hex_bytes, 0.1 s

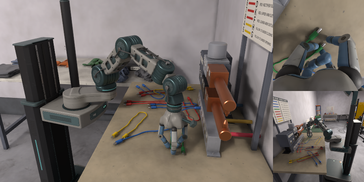R 139 582 825, 0 100 -3, -100 0 9, 11, tips 0 -12 159, 45 0 157, 0 18 159, 23 0 98. Base. Camera 601, -1 38 93, 100 2 0

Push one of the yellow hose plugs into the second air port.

8468497F37FF802845FFF8008227E9800800800800800800800800800800800800
